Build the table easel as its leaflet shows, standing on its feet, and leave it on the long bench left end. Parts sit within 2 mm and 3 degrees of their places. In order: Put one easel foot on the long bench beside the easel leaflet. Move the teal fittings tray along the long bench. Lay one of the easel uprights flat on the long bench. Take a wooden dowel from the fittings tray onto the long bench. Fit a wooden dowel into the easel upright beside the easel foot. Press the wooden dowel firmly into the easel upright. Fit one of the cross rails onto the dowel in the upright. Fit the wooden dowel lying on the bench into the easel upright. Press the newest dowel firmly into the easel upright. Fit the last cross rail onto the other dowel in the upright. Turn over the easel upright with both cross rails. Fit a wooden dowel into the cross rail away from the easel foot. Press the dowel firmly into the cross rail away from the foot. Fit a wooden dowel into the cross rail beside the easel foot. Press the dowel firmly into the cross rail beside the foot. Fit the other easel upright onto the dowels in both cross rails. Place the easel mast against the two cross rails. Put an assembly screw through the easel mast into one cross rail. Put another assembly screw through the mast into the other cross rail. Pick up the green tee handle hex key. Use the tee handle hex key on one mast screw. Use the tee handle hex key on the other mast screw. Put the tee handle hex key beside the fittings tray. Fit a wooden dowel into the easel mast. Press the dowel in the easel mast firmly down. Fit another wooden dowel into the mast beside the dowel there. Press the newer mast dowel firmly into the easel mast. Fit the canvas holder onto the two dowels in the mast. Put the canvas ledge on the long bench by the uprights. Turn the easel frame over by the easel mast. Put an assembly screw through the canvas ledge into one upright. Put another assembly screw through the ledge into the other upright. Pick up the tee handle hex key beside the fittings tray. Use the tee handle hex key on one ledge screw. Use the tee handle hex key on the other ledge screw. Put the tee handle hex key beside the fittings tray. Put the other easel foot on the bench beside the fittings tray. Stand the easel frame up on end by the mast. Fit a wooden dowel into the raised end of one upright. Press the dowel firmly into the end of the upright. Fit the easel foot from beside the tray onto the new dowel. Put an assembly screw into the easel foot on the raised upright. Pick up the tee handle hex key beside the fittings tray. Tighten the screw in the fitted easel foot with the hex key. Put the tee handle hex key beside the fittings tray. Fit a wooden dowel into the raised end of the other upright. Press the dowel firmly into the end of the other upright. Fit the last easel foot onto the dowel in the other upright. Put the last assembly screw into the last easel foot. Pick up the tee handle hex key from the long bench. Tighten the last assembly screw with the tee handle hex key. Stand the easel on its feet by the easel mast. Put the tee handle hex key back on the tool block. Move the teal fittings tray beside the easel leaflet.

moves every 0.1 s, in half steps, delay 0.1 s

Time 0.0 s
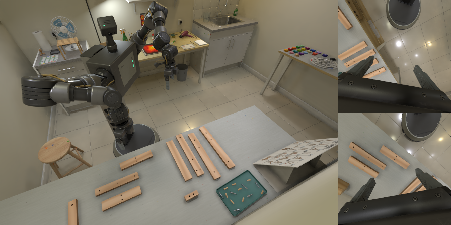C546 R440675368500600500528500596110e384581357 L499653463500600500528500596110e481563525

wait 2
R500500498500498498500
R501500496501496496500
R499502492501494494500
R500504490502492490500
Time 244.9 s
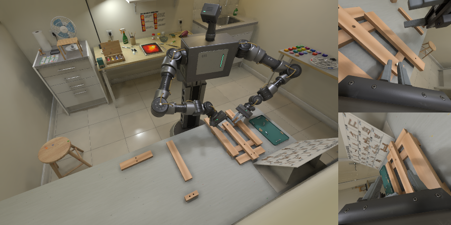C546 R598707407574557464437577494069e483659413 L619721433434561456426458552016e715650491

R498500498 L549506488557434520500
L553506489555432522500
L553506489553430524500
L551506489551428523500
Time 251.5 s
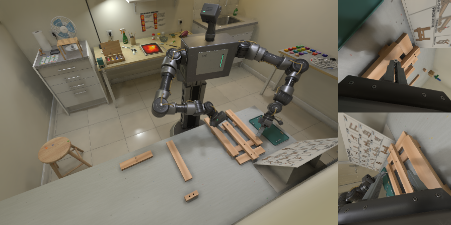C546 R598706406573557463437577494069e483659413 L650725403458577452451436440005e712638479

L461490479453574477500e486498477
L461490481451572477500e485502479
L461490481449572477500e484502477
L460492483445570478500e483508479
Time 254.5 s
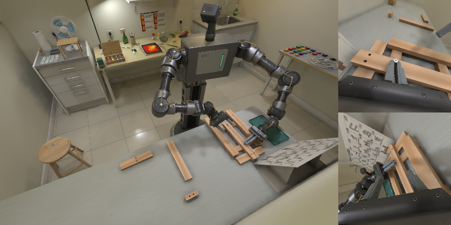C546 R598706406573557463437577494069e483659413 L627729392423550459453500588005e697650465

hold
L500498500
L500490500
L500480502
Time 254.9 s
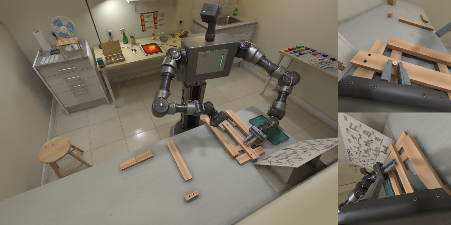C546 R598707406573557463437577494069e483659413 L627729392423550459453500588016e698650465

L500466502
L500454502
L500456500
L500470500
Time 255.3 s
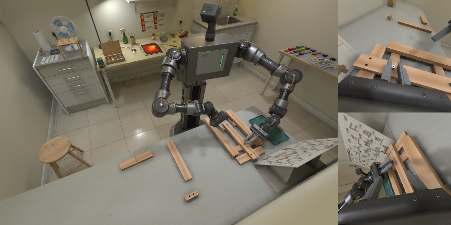C546 R598707406573557463437577494069e483659413 L627723392423550459453500588016e700646465

L500484500
hold
hold
hold
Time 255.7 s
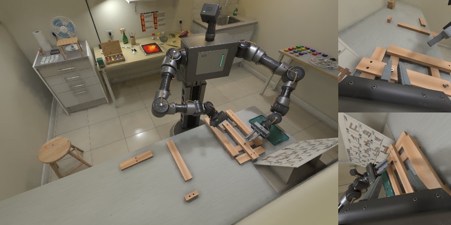C546 R598707406573557463437577494069e483659413 L627719392423550459453500588016e701643466

B500500498
B500500493
B500500486
B500500478
L496500499 B500500471
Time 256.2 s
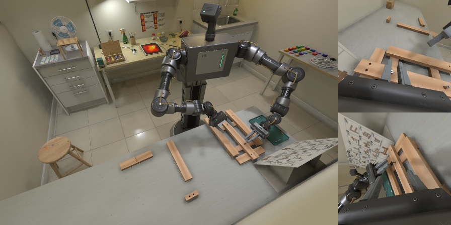C546 R595707406573557462437577495069e481659414 L624719391423550461455500589016e700643463

R496500499 B500500464
B500500458
B500500452
B500500445
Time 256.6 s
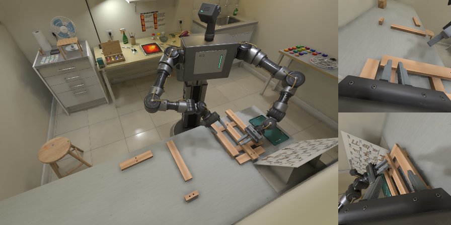C546 R582707403568557455436577502069e469659424 L609719385419550469465500593016e692643449

L498500500 B500500440
B500500436
B500500431
B500500427
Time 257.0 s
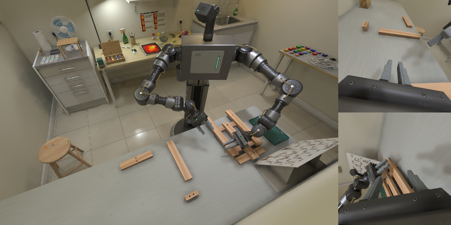C546 R555707402557557441438577515069e447659449 L578719379414550487485500599016e669643421

R498500502 L498498502 B500500424
B500500421
B500500419
B500500417
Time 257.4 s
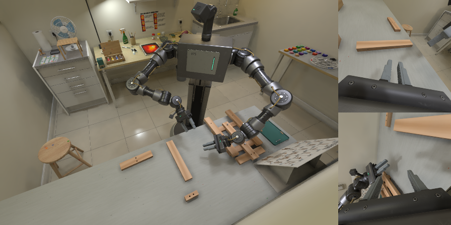C546 R525707408542557430443577529069e431659480 L542719380414550507508500600016e640643399

B500500417
L500500500 B500500416
B500500417
B500500419
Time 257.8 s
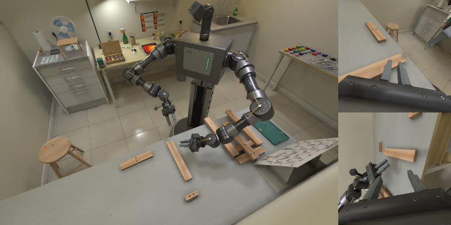C546 R499707419525557422451577541069e424659506 L509719388417550526530500595016e614643387

B500500421
B500500422
B500500426
B500500431
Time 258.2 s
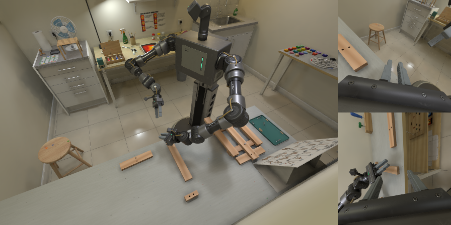C546 R472707441504557418464577552069e423659549 L473719409427550547555500584016e570643379

B500500435
B500500440
R502498498 L502498498 B500500445
B500500450
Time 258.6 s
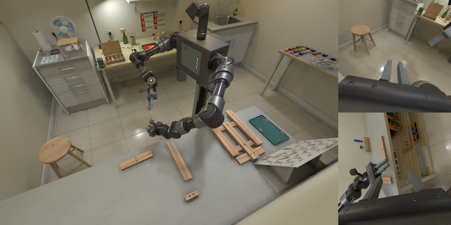C546 R456707461488557419475577558069e429659575 L451719429438550561570500571016e541643381

L502500498 B500500458
B500500464
B500500471
R500500498 B500500478
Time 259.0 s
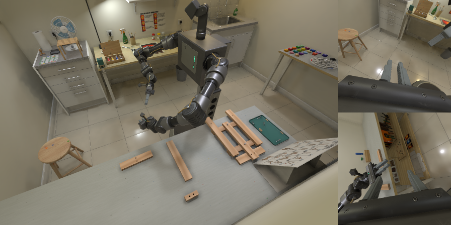C546 R449706474478557421482577561069e434659587 L441719442445550567578500563016e528643383

R500500498 B500500486
L503500496 B500500493
R502500498 B502500498
B506500500
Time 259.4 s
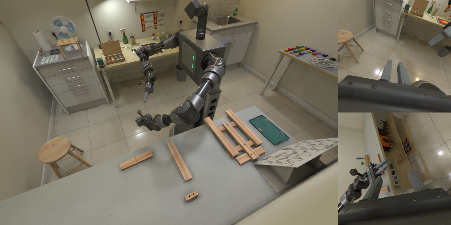C546 R447707479475557422485577562069e437659593 L437719448449550570581500559016e521643385

B511500500
B517500501
R496502499 B523500501
B529500501
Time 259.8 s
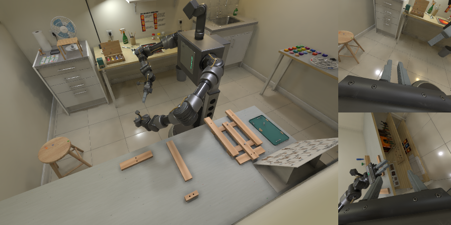C546 R443706477474557422485577562069e433660592 L433719446448550570581500559016e517643384

L498500500 B535500500
B540500500
B544500501
B548500501
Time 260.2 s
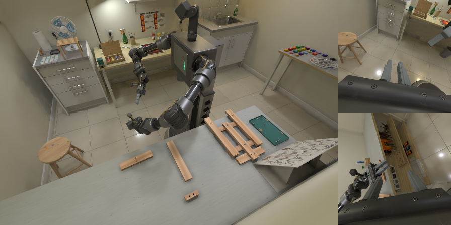C546 R429706472475557422485577562069e419660586 L419719440448550570580500559016e503643378

B552500500
B556500500
B561500501
B564500501
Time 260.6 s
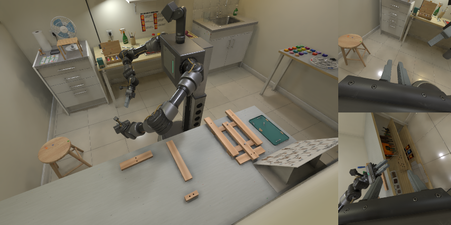C546 R405706462475557422484577562069e391660575 L395719431448550570580500559016e476643367

B566500501
B568500501
B571500500
B572500500
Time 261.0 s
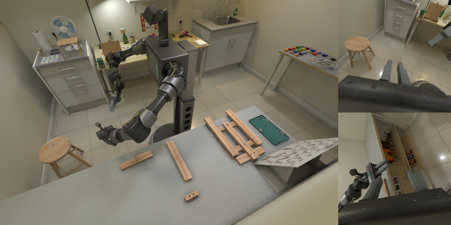C546 R381706452475557422484577562069e370660566 L371719421448550570580500560016e456643359

B572500501
B573500501
B574500501
B571500501
